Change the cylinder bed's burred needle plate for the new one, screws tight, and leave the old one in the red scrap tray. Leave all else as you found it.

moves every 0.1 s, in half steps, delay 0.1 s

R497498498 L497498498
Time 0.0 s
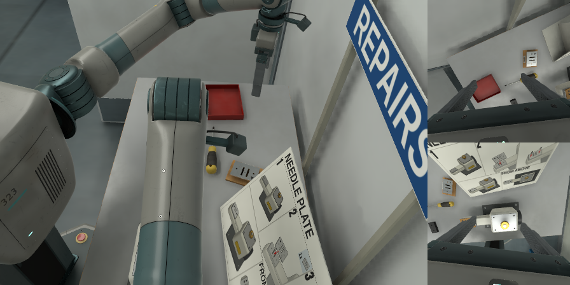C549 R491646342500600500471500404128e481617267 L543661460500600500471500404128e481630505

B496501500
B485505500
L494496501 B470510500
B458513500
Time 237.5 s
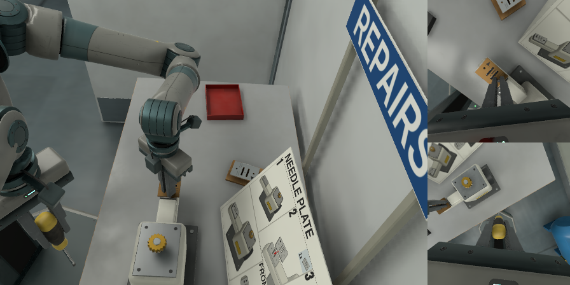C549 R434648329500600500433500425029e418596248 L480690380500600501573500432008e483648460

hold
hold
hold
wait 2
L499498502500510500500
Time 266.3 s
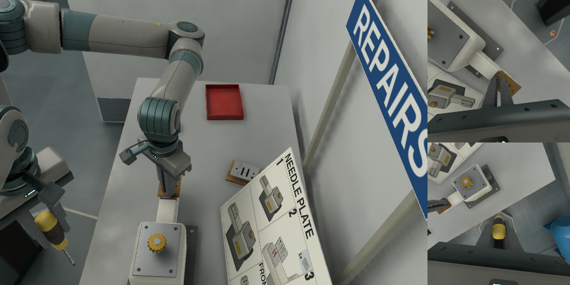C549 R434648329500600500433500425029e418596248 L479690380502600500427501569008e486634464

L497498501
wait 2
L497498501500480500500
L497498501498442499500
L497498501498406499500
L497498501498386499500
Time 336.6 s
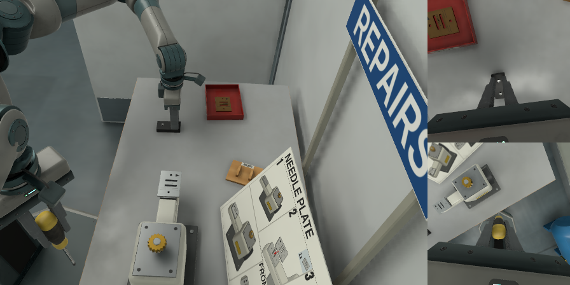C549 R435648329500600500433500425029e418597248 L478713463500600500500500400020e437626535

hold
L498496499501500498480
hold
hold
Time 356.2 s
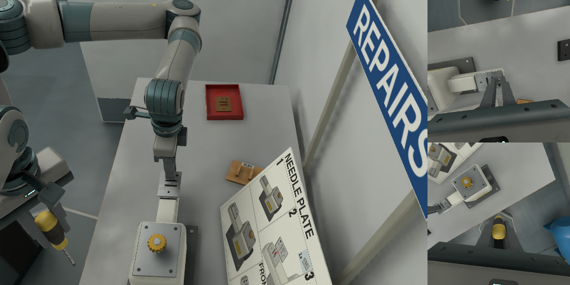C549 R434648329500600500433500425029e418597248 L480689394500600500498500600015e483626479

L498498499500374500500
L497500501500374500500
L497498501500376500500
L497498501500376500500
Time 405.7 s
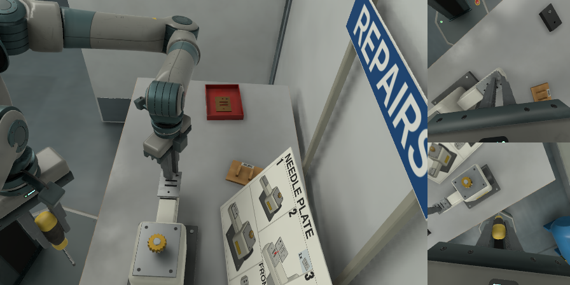C549 R434648329500600500433500425029e418597248 L480690394500600501545499589015e482637477

L500498500501374498500
L498498499501374498500
L497498501501376498500
L497498501501376498500
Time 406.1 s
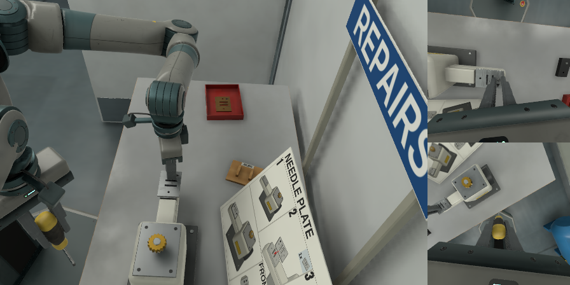C549 R434648329500600500433500425029e418597248 L480690394499600501481499598015e481639476

L500498500501374498500
L498498499500374500500
L498500499500374500500
L497500501500376500500
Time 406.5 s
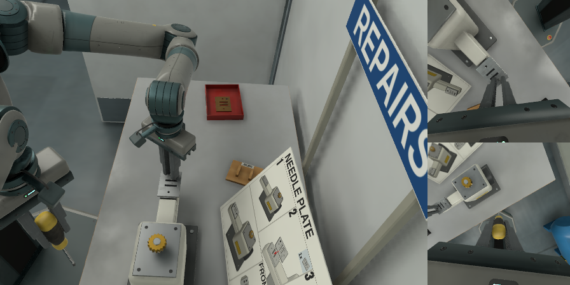C549 R434648329500600500433500425029e418597248 L480690393499600500414499551015e481642476

L497498501501376498500
L497498501501376498500
L497498501500400500500
L500498500500440500500
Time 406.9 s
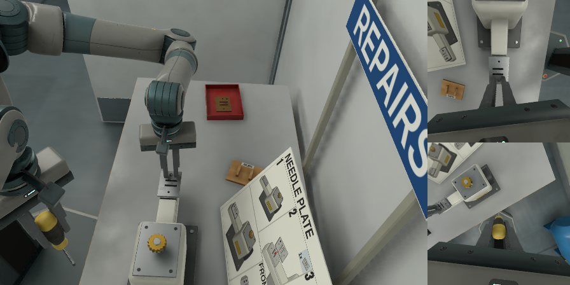C549 R434648329500600500433500425029e418597248 L480690394500600500402500481015e480646475

hold
hold
L497498501
hold
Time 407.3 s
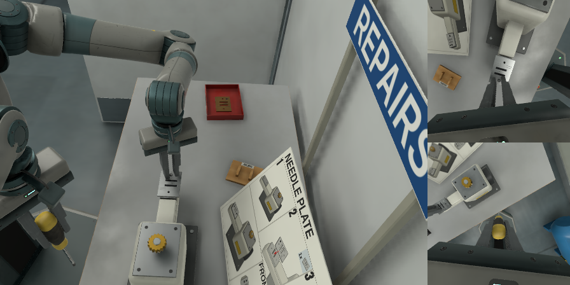C549 R434648329500600500433500425029e418597248 L480690393499600500407499464015e479647475

hold
L497498501500500500494
hold
L499498502500500500497
hold
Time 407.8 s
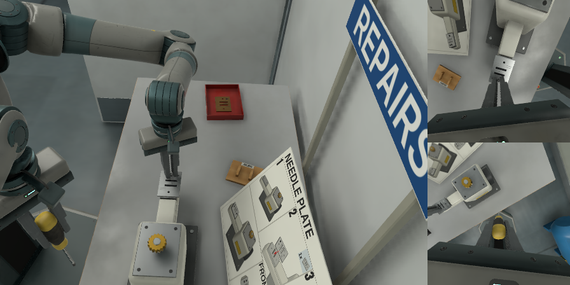C549 R434648329500600500433500425029e418597248 L480690393499600500407499464008e479647475

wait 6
L499498502500508500500
L497498501500536500500
L497498501500568500500
L497498501500590500500
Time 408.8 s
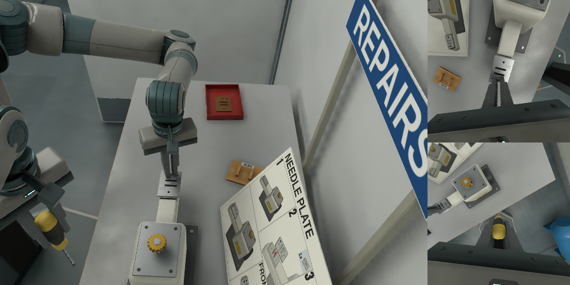C549 R434648329500600500433500425029e418597248 L480690394499600500405499470008e479646475

L497498501500598500500
L497498501500598500500
L497498501500600500500
L499498502500600500500
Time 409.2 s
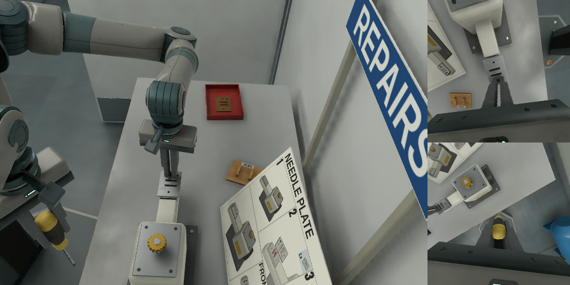C549 R434648329500600500433500425029e418597248 L480690394499600501403499524008e480644475

L499498502500600500500
L497498501500600500500
L497498501500600500500
L497498501499600502500
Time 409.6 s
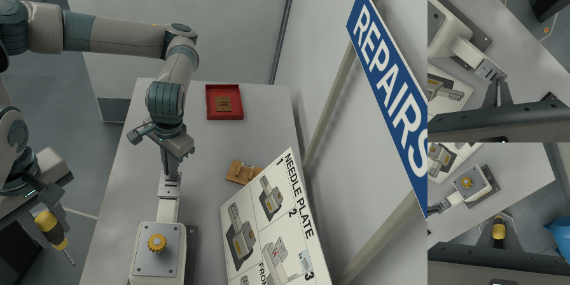C549 R434648329500600500433500425029e418597248 L480690394499600501433499575008e481642476

L497498501499600502500
L497498501499600502500
L499498502498600499500
L500498500498600499500
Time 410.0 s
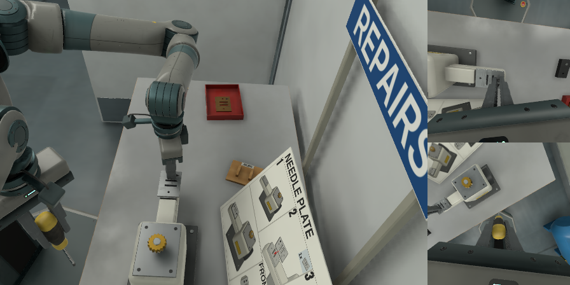C549 R434648329500600500433500425029e418597248 L480690394499600501487499599008e481639476

L500498500500600500500
L500498500500600500500
L500498500500600500500
L497498501500600500500
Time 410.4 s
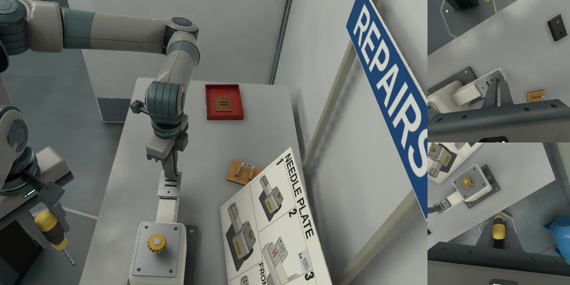C549 R434648329500600500433500425029e418597248 L480690394500600501545499589008e482637476

L497498501500600500500
L497498501500592500500
L499498502499564502500
hold
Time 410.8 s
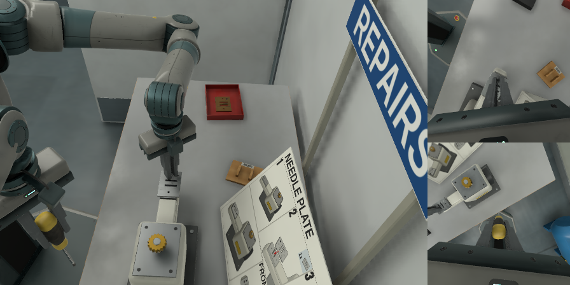C549 R434648329500600500433500425029e418597248 L480690394500600501587499549008e482635477

L499498502500510500500
hold
hold
L497498501500500500507
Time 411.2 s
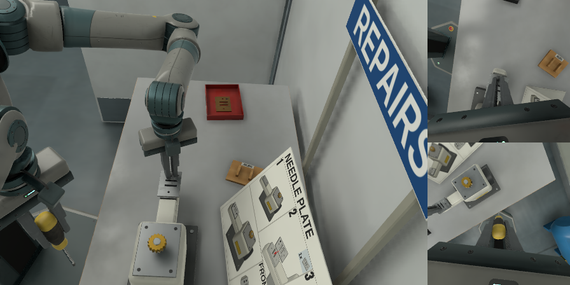C549 R434648329500600500433500425029e418597248 L480690394500600501593500536008e482635477

hold
hold
hold
hold
L498498499500490500500
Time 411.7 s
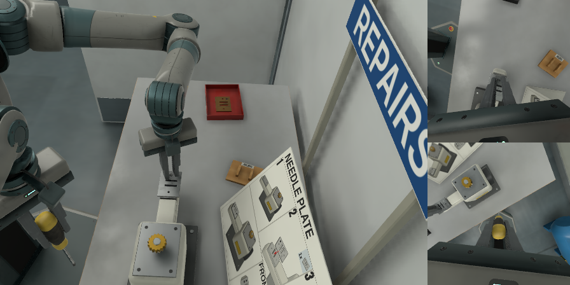C549 R434648329500600500433500425029e418597248 L480690394500600501593500536015e482635477

L500498500500454500500
L499498502500416500500
L497498501500388500500
L497498501501378498500
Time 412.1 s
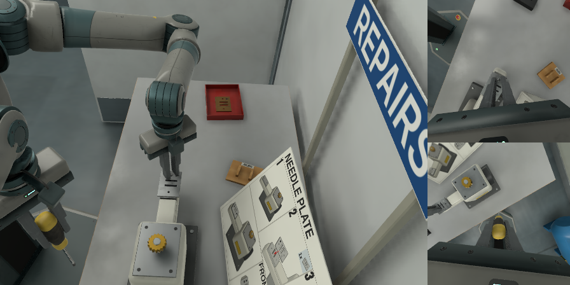C549 R434648329500600500433500425029e418597248 L480690394499600501578500563015e482636477

L497500501501376498500
L497500501501376498500
L498498499501376498500
L498498499500374500500
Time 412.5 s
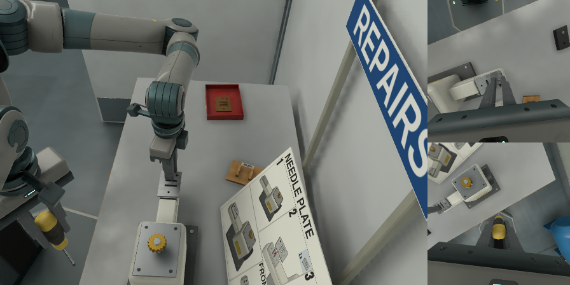C549 R434648329500600500433500425029e418597248 L480690394500600501515500599015e481638477

L497498501500374500500
L499498502501374498500
L497498501501376498500
L498498499501376498500
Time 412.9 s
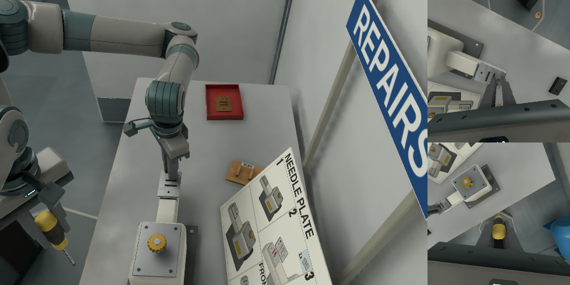C549 R434648329500600500433500425029e418597248 L480690394500600500444499583015e481641476

L498498499500374500500
L497498501500374500500
L497500501500374500500
L497500501500376500500
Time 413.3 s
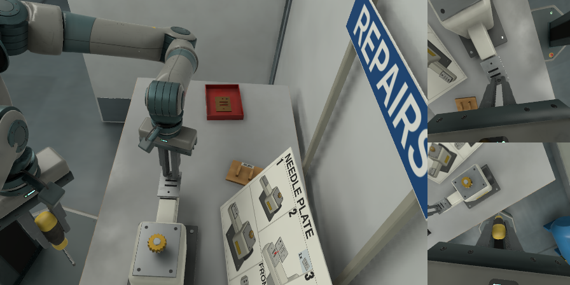C549 R434648329500600500433500425029e418597248 L480690393499600500403500522015e480644475

L499498502501390498500
L499498502500428500500
hold
hold
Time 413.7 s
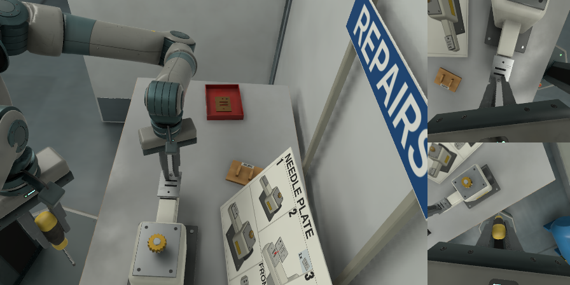C549 R434648329500600500433500425029e418597248 L480690393500600500406500466015e479647475

hold
hold
L497498501500500500494
hold
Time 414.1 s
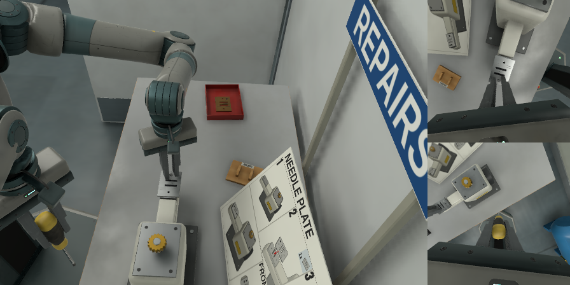C549 R434648329500600500433500425029e418597248 L480690394499600500407499464011e479648475

L497498501500500500497
hold
hold
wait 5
L498498499500512500500
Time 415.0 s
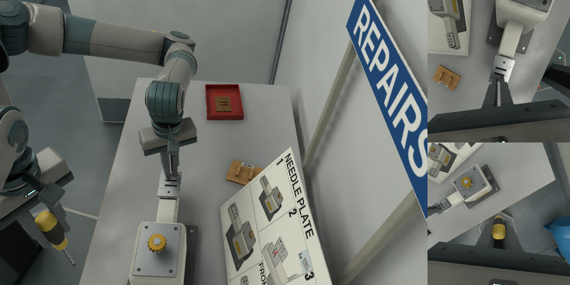C549 R434648329500600500433500425029e418597248 L480690394499600500407499464008e479648475

L498498499500542500500
L498498499500570500500
L498498499500586500500
L499498502500592500500
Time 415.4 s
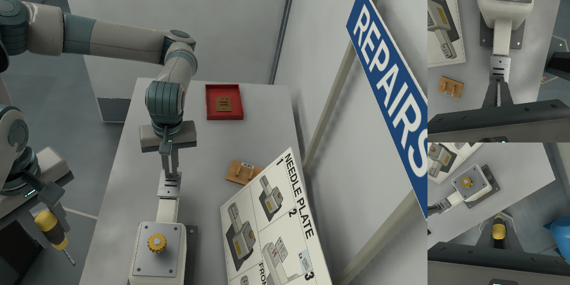C549 R434648329500600500433500425029e418597248 L480690394499600500401499490008e479647475

L499498502500594500500
L499498502500596500500
L499498502500596500500
L499498502500594500500
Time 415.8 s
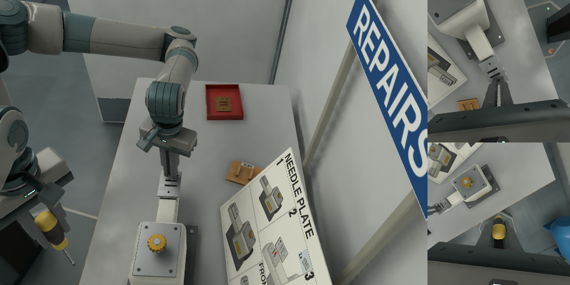C549 R434648329500600500433500425029e418597248 L480690394499600501410499544008e480644475

L500498500500594500500
L498498499500594500500
L498498499498596499500
L498498499498596499500
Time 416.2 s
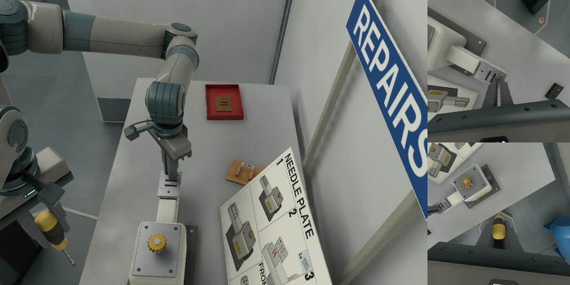C549 R434648329500600500433500425029e418597248 L480690394499600501448499585008e481642476

L497498501498594499500
L497498501500570500500
hold
hold
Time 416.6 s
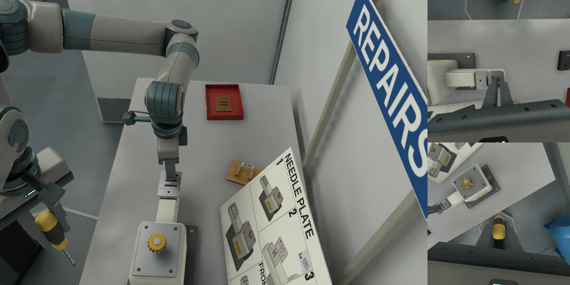C549 R434648329500600500433500425029e418597248 L480690394500600501495499600008e481640476

hold
hold
L500498500500500500507
hold
hold
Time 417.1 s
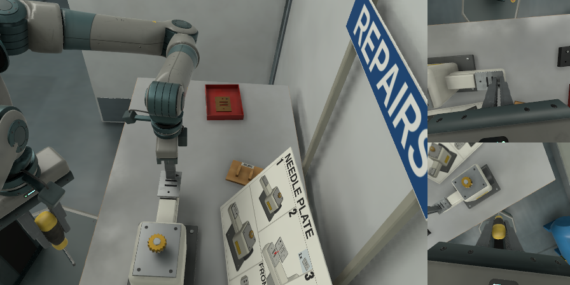C549 R434648329500600500433500425029e418597248 L480690394500600501498499600008e481639476

L497498501
hold
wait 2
L497492501
L497486501500500500504e505480503
